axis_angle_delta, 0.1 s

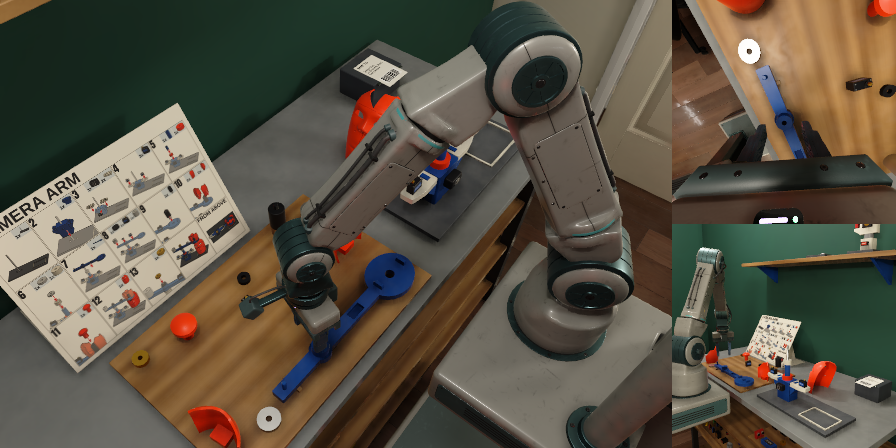R 360 296 115, 0 0 -100, 95 -30 0, 50. Base. Camera 50 613 946, 39 -49 -78, -78 -63 0

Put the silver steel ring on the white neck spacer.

position: -0.6 5.7 -1.4; rotation: 0.73 0.37 -0.57 0.4
base: 0.0 0.0 0.0
